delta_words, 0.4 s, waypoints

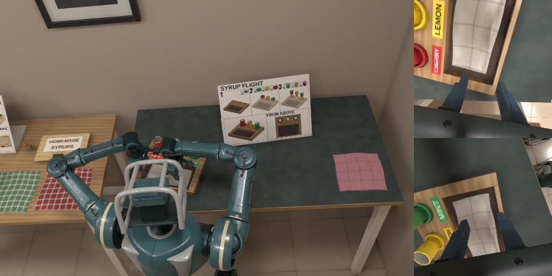R -259 1426 1040, 4 99 12, -29 13 -95, 44. L -412 1428 1084, 4 99 13, -29 14 -95, 44. Base. Camera 1547, -7 76 65, 100 10 0

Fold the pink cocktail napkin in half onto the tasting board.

R right 159 down 3 near 12 tipnear 4 ccw 1 tipleft 1 L right 156 down 3 near 19 tipnear 4 ccw 2 tipleft 1 B500500500
